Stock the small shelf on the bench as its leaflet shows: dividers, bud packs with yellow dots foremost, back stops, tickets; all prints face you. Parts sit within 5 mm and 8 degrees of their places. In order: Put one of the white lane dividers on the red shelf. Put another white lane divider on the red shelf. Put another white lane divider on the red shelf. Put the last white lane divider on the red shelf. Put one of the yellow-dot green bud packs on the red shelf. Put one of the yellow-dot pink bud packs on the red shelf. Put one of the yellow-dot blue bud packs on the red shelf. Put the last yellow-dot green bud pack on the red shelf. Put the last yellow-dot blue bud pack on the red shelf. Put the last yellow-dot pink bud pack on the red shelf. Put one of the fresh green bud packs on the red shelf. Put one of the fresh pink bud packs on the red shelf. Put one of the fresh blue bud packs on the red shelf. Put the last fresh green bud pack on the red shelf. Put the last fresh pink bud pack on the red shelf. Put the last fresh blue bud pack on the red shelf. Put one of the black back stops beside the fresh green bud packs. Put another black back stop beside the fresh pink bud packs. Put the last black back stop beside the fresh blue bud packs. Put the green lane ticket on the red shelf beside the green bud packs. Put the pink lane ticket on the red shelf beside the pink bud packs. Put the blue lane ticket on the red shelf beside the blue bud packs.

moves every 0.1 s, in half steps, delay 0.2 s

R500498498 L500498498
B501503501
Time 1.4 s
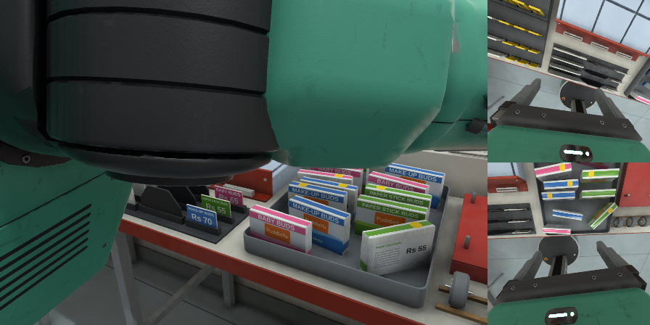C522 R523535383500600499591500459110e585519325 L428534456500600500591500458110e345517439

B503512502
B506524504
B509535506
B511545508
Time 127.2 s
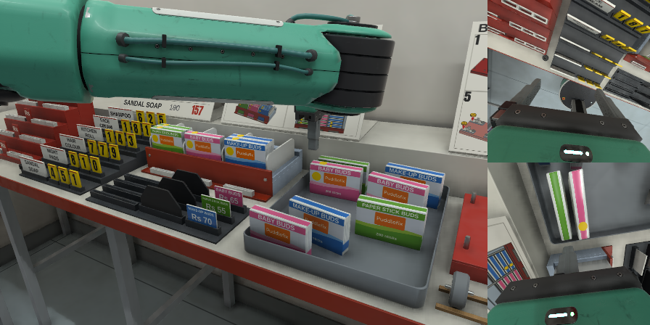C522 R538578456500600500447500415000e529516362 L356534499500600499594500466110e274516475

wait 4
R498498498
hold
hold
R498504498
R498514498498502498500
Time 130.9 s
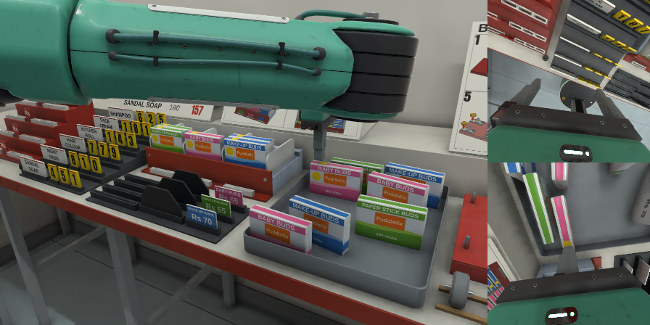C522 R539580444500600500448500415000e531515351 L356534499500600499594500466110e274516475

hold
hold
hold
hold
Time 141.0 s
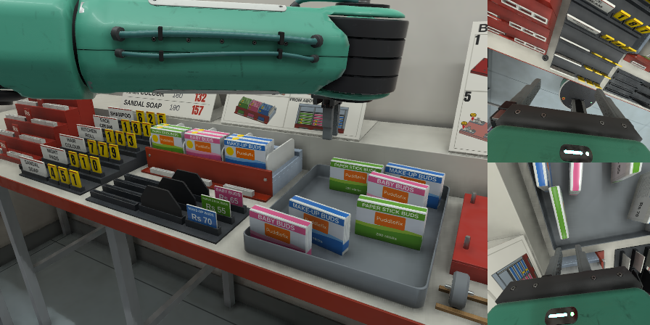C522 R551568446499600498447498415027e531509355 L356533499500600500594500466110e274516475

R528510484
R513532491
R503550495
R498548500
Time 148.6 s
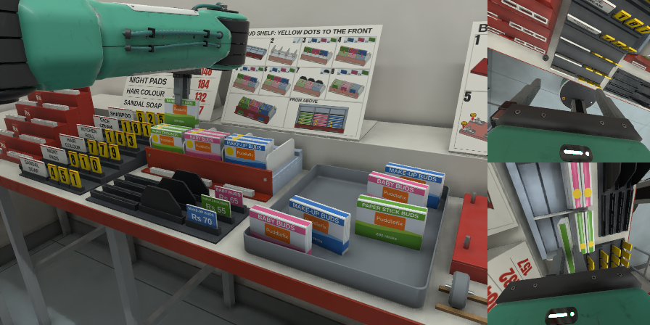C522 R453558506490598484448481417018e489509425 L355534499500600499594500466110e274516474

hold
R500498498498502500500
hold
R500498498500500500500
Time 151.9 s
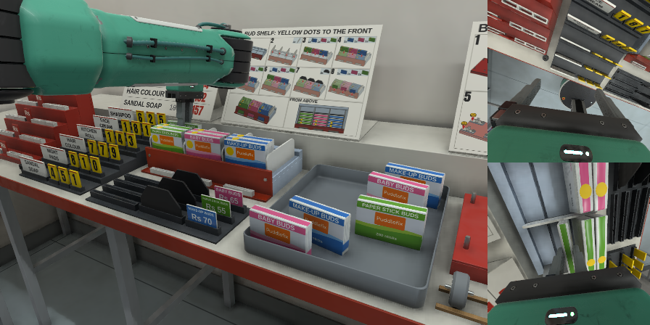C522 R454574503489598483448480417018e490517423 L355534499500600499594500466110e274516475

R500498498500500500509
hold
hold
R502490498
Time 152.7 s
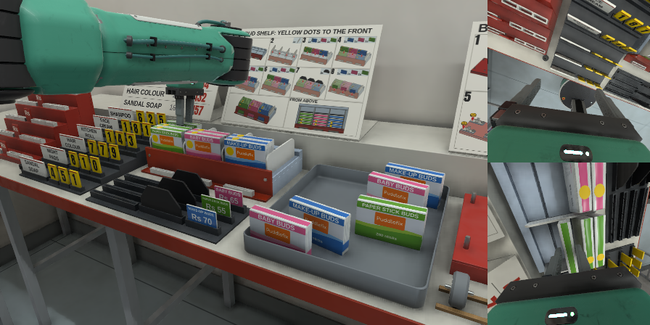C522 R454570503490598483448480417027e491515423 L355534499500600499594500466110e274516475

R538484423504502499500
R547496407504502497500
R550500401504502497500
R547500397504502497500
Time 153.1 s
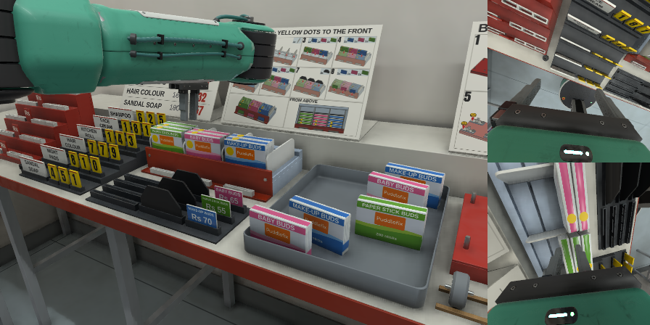C522 R461566489491599486447483417027e505514411 L355534499500600499594500466110e274516475

R549498397502502498500
R549498397502502498500
R549500397504504497500
R549500397
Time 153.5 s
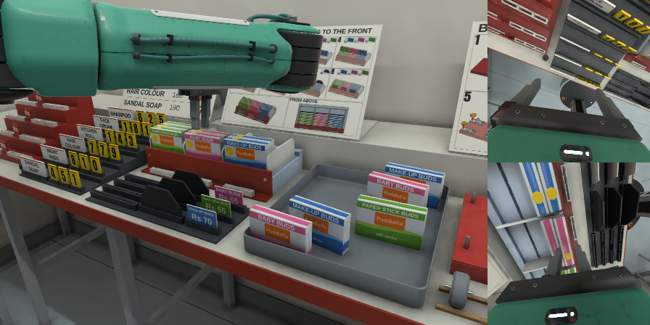C522 R472566468493599489445486418027e519515391 L355534499500600499594500466110e274516474

R549500399504502497500
R549500397504502497500
R549500397504502497500
R547498397502502498500
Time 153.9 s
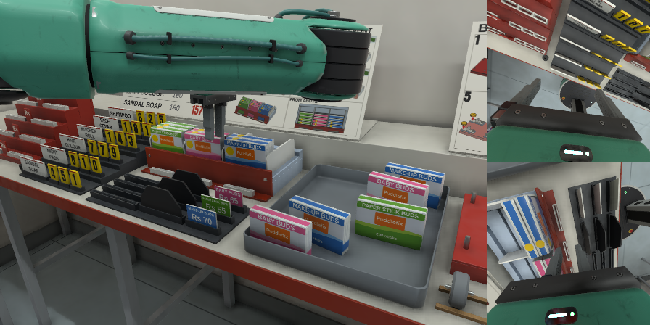C522 R482567447494600492443490418027e529513368 L355534499500600499594500466110e274516475

R547500399502502498500
R547500399504502497500
R547498399504502497500
R547498399503502495500
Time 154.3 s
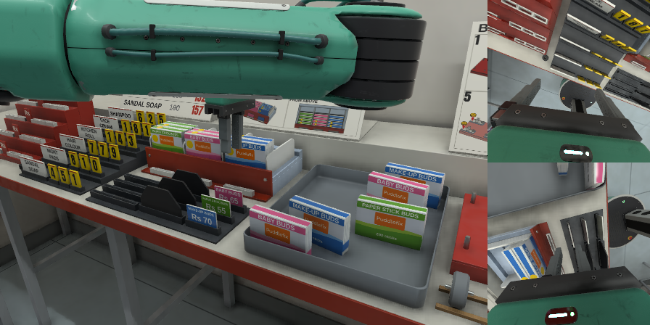C522 R493567425496600495442494419027e532509342 L356534499500600499594500466110e274516475

R547498399503502495500
R548498401504504497500
R546498401
R542498410502502498500
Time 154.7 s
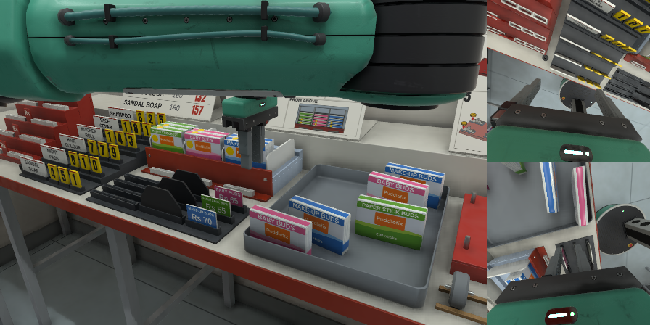C522 R504567404498600498440498420027e529502315 L356534499500600499594500466110e274516475

R534498426501502496500e466472421
R524504446e475486444
R514514467502500500500
R507530484
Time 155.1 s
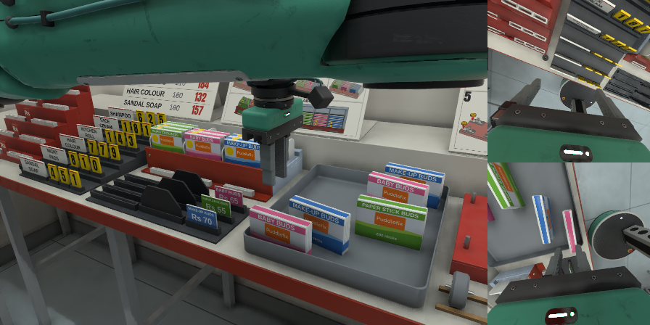C522 R511567388500600500439500421027e521496297 L355534498500600500594500466110e274517475

R501554494
R498558500
R498542500
R500520498
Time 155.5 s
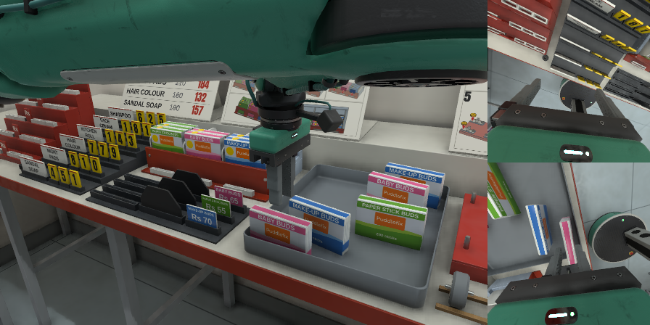C522 R512577387499600500439500420027e521495297 L356534499500600499594500466110e274516475

hold
R498498498
hold
hold
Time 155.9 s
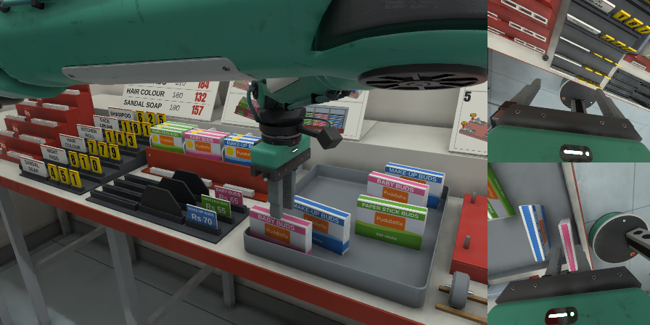C522 R512580386500600500439500421027e521495298 L356534499500600500594500466110e274516475

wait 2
R496498501
R494498501
hold
R498498498
hold
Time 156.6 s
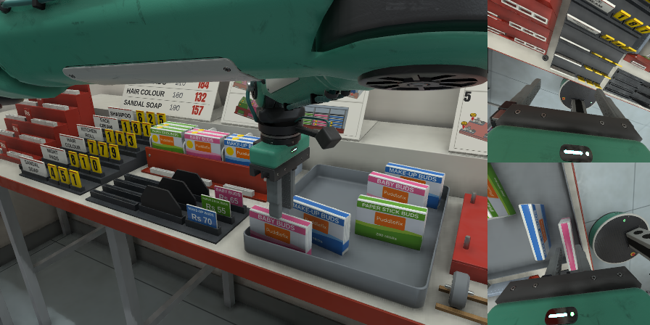C522 R512580387500600500439500421027e522496298 L356534499500600500594500466110e274516475

R498498498500500498511
hold
R498498498500500500500
hold
hold
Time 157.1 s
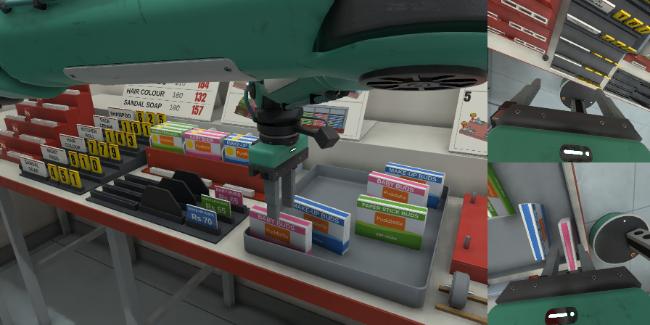C522 R512580387500600500439500420038e522496298 L356534499500600500594500466110e274516475

hold
R494502501
R491508504
R493516504
R496522501
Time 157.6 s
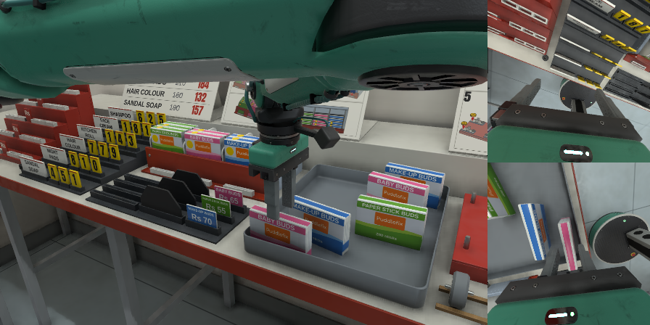C522 R511580387500600500439500421038e522496299 L356534499500600500594500466110e274516475

R500522498
R498518498
R498510498
hold
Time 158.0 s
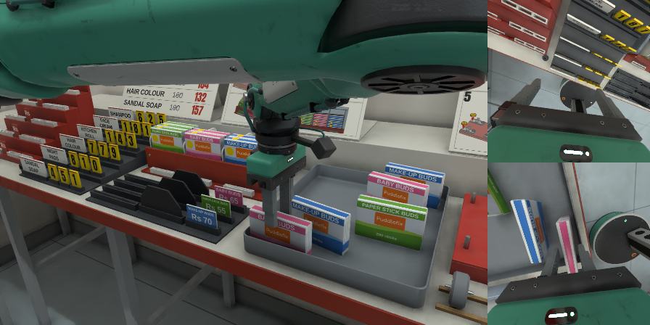C522 R511585387500600500439500421038e523497301 L356534499500600499594500466110e274516475

hold
R498498498
R498498498500500500477
hold
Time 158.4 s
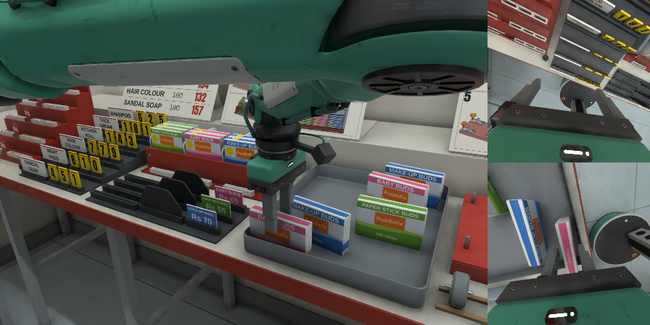C522 R511586387500600500439500421038e523497301 L356534499500600500594500466110e274516475

hold
hold
R498496498
R498482498
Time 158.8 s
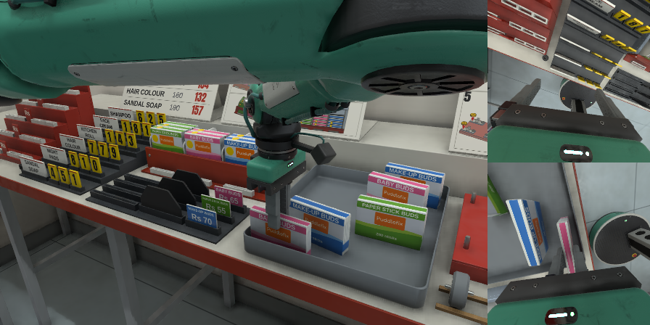C522 R511586387500600500439500421018e523497301 L356534499500600500594500466110e274516475

R498462498500500500496
R498432500
R495406505
R489396527
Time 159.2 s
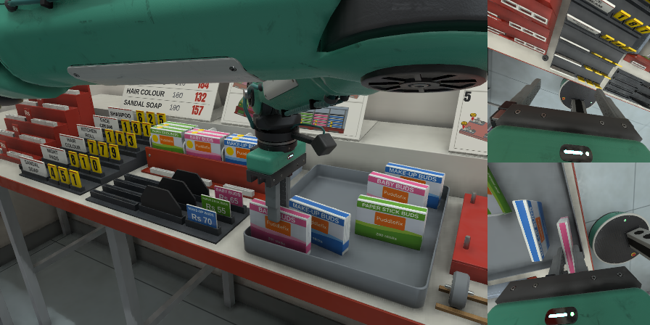C522 R511578388500600500439500420018e522496299 L356534499500600499594500466110e274516475

R482398552496500503500
R473408581494498503500
R469426600494496503500
R464456609494496503500
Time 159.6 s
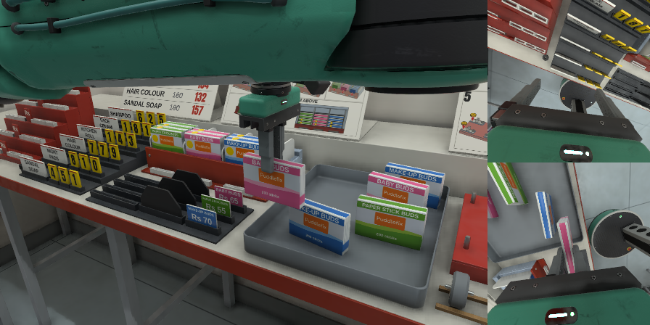C522 R508558398499600498440498420018e526499307 L355533498500600500594500466110e274516475

R462482609495498505500e530528643
R464494609497498505500
R466494609496496503500
R464498607496496503500
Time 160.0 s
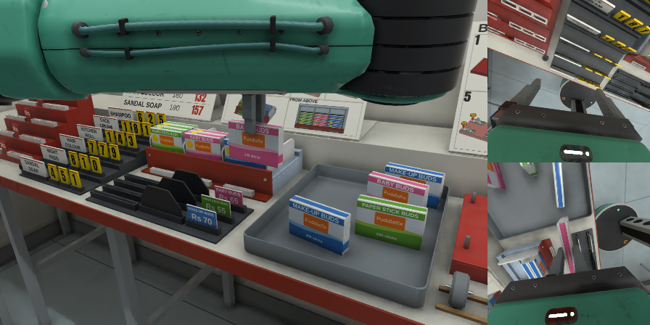C522 R501552421496600494441493419018e532505336 L356534499500600500594500466110e274516475

R464498609496498503500
R464498609496498503500
R466498607496496503500e473508621
R466498607496496503500e465502621
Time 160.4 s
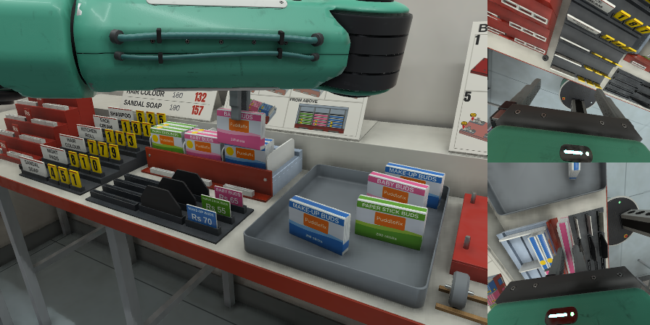C522 R494552445493599490443488418018e530509363 L356534499500600500594500466110e274516475

R466496609496496503500e459500614
R466498607496498503500
R468496606496498503500
R472498595496498503500
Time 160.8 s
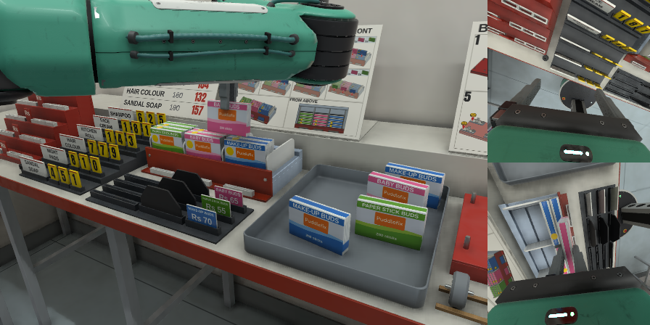C522 R487552468491599486446483418018e522509387 L355534499500600500594500466110e274517475

R475498580498496502500
R483498558
R491500536500500500500
R497516515
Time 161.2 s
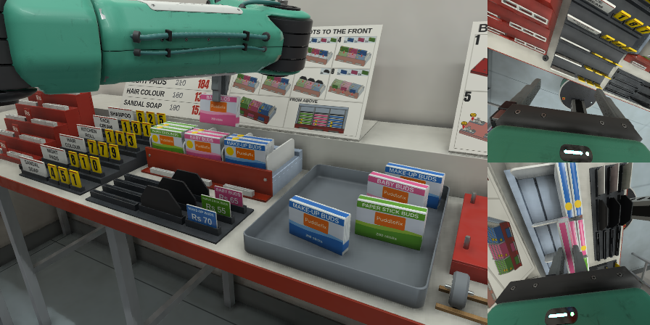C522 R481552486490598483448480417018e511508405 L355534499500600499594500466110e274516475

R499530504
R502534498
R502528498
hold
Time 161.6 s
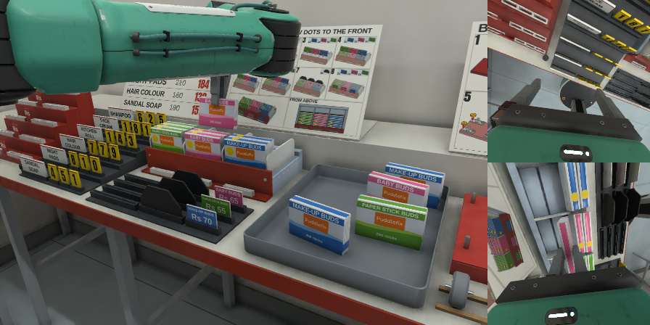C522 R481557488490598483448480417018e509511407 L355534499500600499594500466110e274516475

R499504496
hold
hold
hold
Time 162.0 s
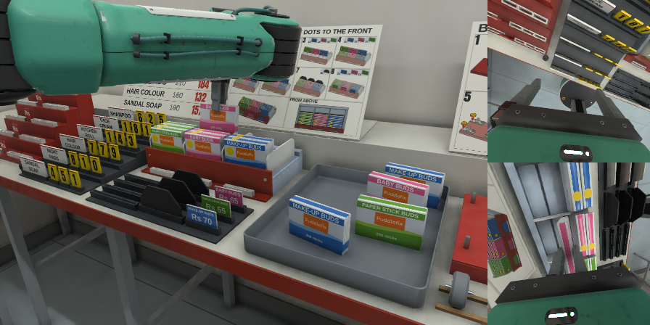C522 R481559488490598483448480417018e509512406 L355534499500600499594500466110e274516475

hold
hold
R502498498
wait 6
R495500497
R491502498500498502500
R491512498
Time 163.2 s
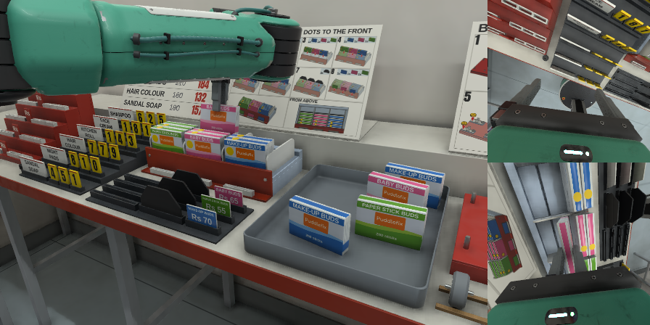C522 R481559488490598483448480417018e509512406 L355534499500600499594500466110e274516475

R495522497500500500500
R499536496
R499544496
R497542494
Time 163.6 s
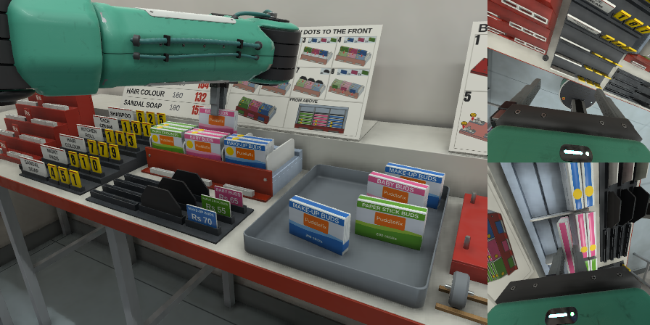C522 R480564488489598483448480417018e509514406 L355534499500600499594500466110e274516475

R497532494
R497522494
R499516494
R499510494
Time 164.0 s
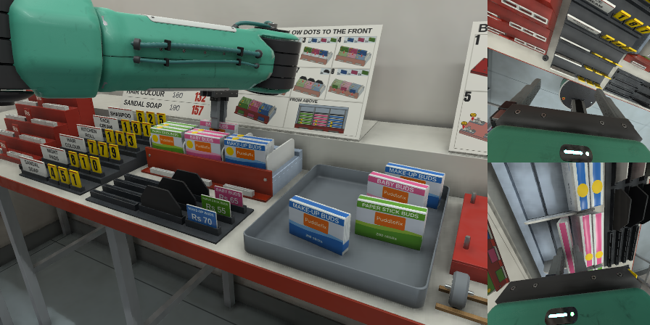C522 R479572487489598483448480417018e509518405 L355534499500600499594500466110e274516475

R499508496
hold
hold
hold
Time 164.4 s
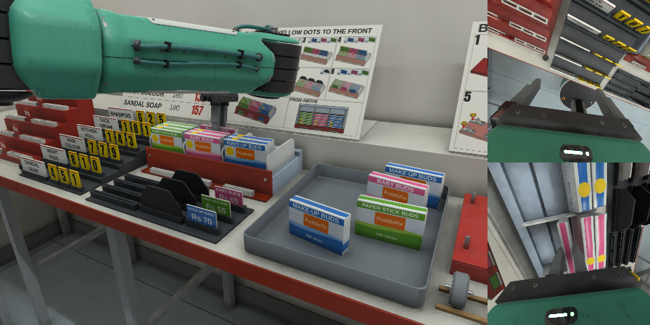C522 R479574487489598483448480417018e509519405 L355534499500600499594500466110e274516475

R498498498500500500514
R498498498500500500509
R500498498
hold
R502490498
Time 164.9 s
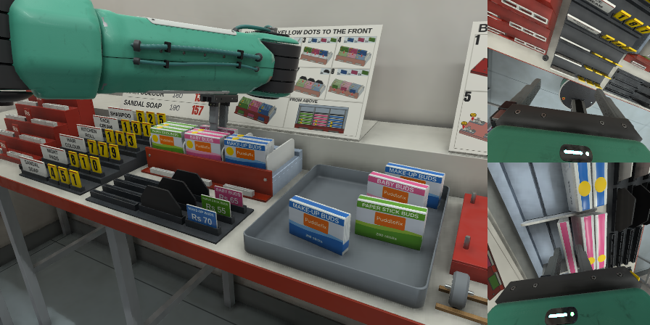C522 R479574487489598483448480417027e509519405 L355534499500600499594500466110e274516475

R502474502
R506462497
R509460486
R519470462502502498500
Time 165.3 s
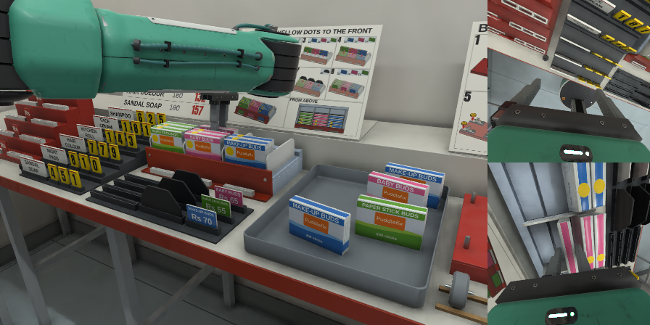C522 R479571487489598483448480417027e509517405 L355534499500600499594500466110e274516475

R532486435504504497500
R544496414504506497500
R550500403506506497500
R552498400506506497500
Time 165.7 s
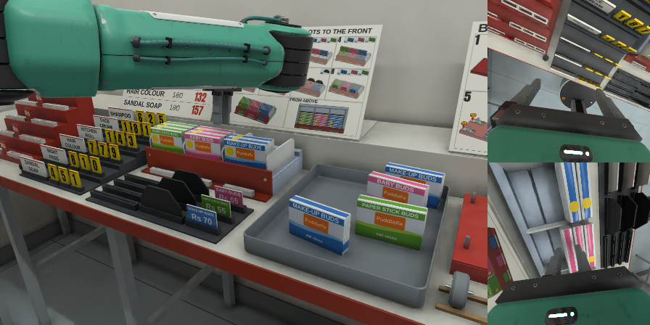C522 R485566478491598485446482418027e518515393 L355534499500600499594500466110e274517475

R552498400504506497500
R550500401504506497500
R550500401504506497500
R552498400504506497500
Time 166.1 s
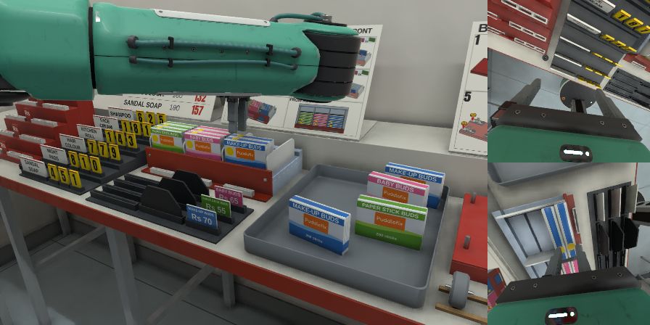C522 R496567457492599489442487419027e528514370 L355534499500600499594500466110e274517475

R552498400504506497500
R552498400503506495500
R550498401505506495500
R550498401505506495500
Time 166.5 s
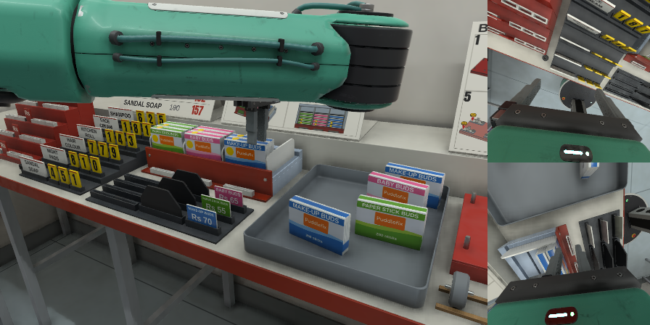C522 R507567436494600493439491422027e532511346 L356534499500600499594500466110e274517475

R550498401504506497500
R548498403504506497500
R548498403503506495500
R545498410503504495500
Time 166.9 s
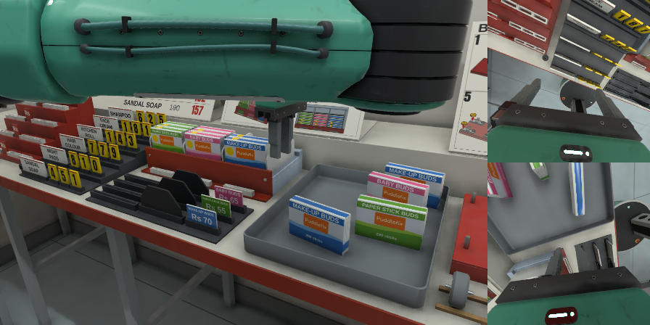C522 R518567415497600497435495424027e530504321 L356534498500600499594500466110e274517475

R540498421504504497500
R529504439502504498500
R519512460
R510530480
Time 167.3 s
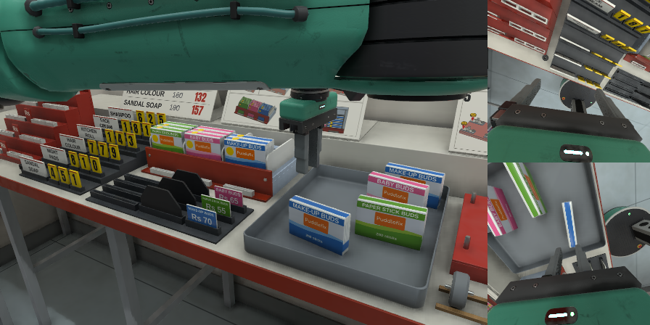C522 R527567397499600500432499426027e524497304 L356533498500600500594500466110e274517475

R504554491
R499558496
R498540498
R498520498
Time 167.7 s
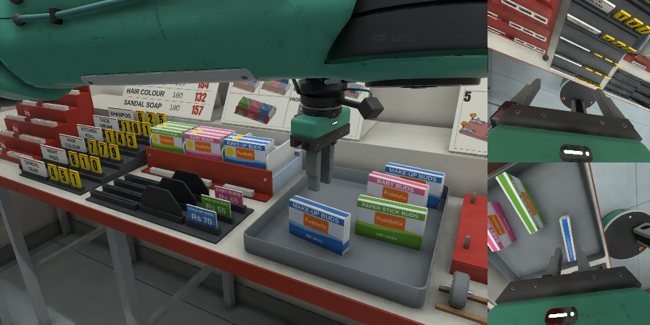C522 R530575393499600499432499427027e524497303 L356534499500600499594500466110e274517475

R498506498502500500500
hold
hold
hold
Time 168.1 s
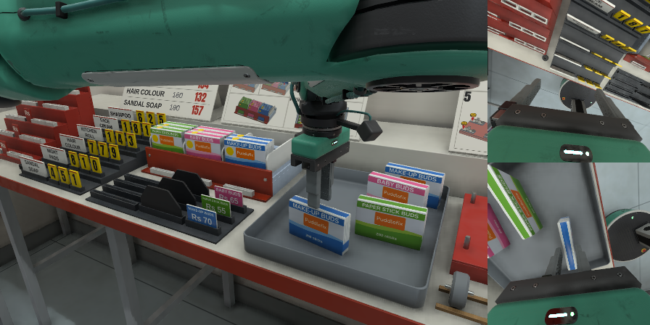C522 R530580393500600500432500427027e524497304 L356534499500600500594500466110e274517475

hold
R496498501
R494496501
R496496501
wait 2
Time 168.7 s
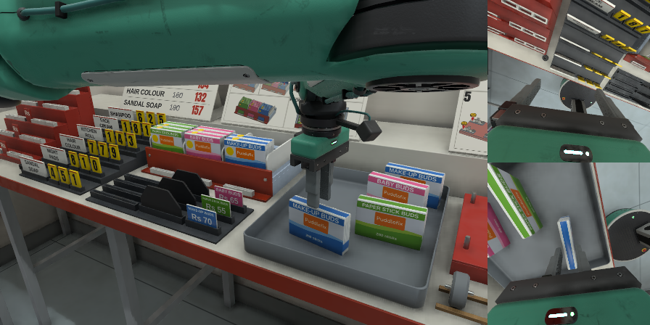C522 R529580394500600500432500427027e524497304 L356534499500600500594500466110e274517475

hold
R498498498500500500511
hold
hold
hold
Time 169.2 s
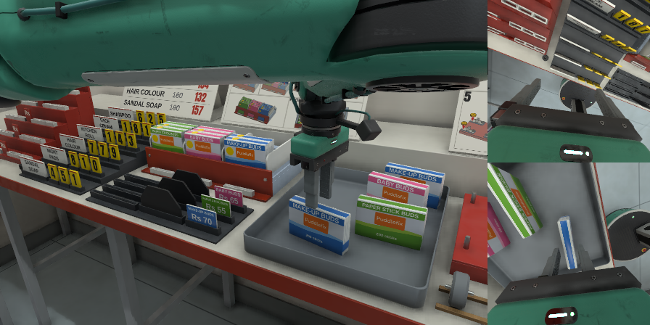C522 R529580394499600500432500427038e524497304 L356534499500600500594500466110e274517475

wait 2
R498502498500502498500
R499508496502502498500
R499516496
R498522498
R498524500
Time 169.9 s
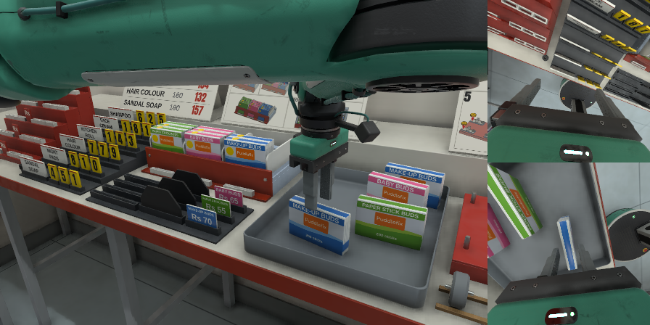C522 R529581393500600500431500427038e524497304 L356534499500600499594500466110e274517475

R498520500
R498510498
hold
hold
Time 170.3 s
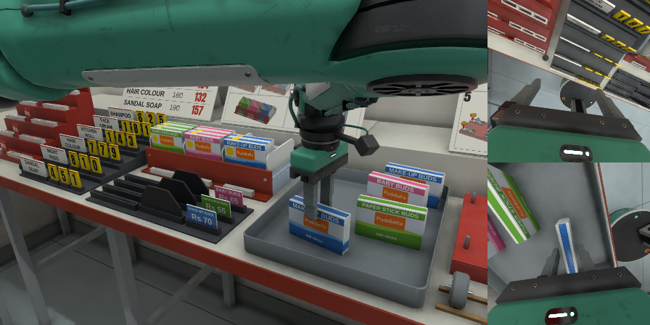C522 R529586393500600500431500427038e525498305 L356534499500600499594500466110e274517475

hold
R500498498500500500477
hold
hold
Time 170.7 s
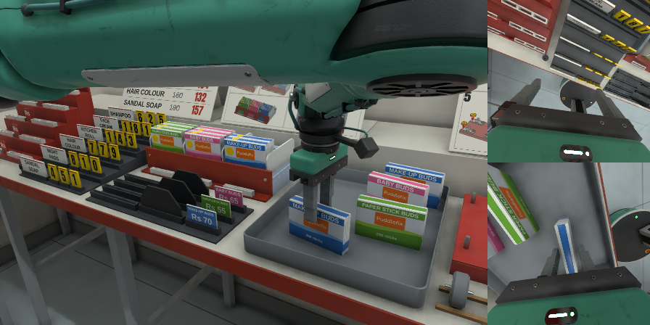C522 R529586393500600500431501427037e525498305 L356534499500600500594500466110e274517475

hold
R498496500
R498482500
R498460498500500500496
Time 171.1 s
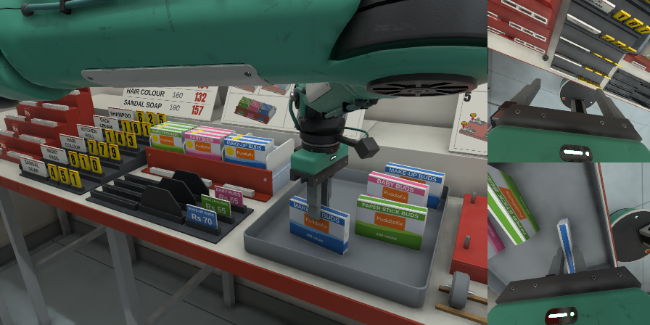C522 R529586393500600500431500427018e525498305 L356534499500600500594500466110e274517475

R496430499
R493406505e498504490
R487396529498498500500
R482396554496496503500
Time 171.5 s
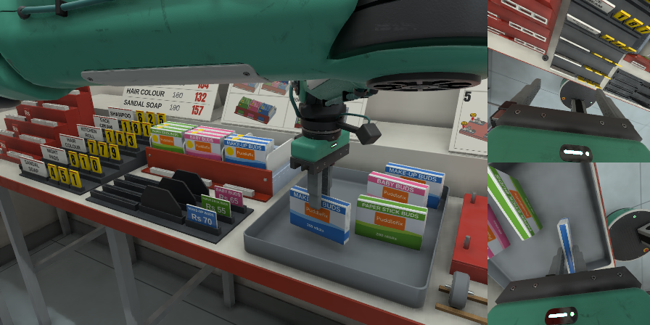C522 R529576394500600500431500427018e524497302 L356534499500600500594500466110e274516475

R473410581495494505500
R469426600493492505500
R466456609493490505500
R466482609495492505500
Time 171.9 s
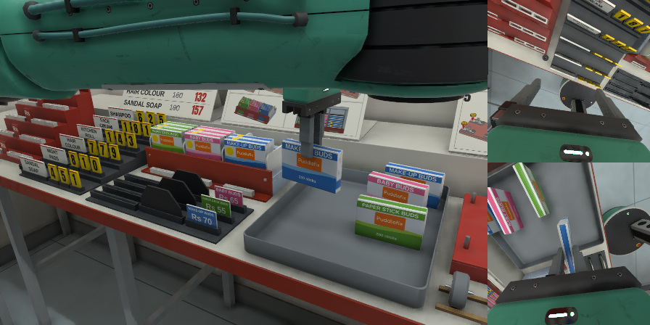C522 R525556407498600498434497425018e529502318 L356534499500600500594500466110e274516475

R466494609495492505500
R466496609495492505500
R464498609494492503500
R464498609494492503500
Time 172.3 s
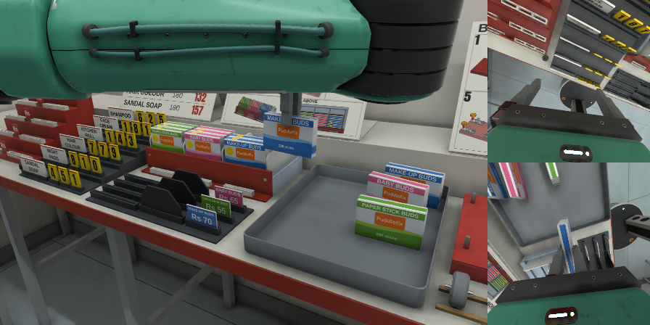C522 R519552431494600492439490422018e532507345 L356534499500600500594500466110e274516475

R466498609495492505500
R467498604495492505500
R469496594494492503500
R475496582496494501500e464492599
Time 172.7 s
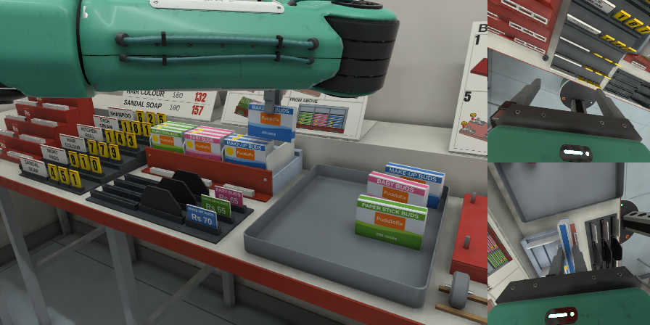C522 R512552454491599487444484419018e528510372 L356534499500600500594500466110e274516475

R481498559498496500500e473484569
R488500535500498502500e483480540
R495514515500498502500e490490522
R499528504
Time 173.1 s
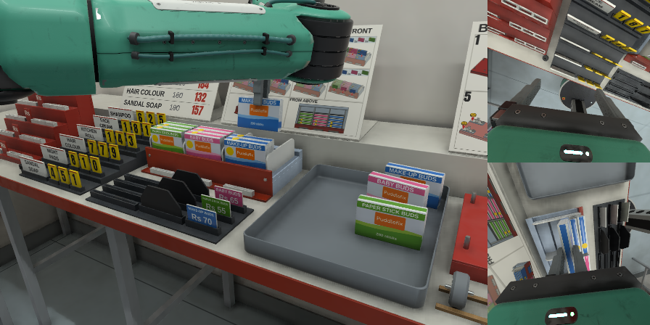C522 R507552470490598483447480417018e522508386 L355534499500600499594500466110e274516475

R500534500
R500526498
R498514498
hold
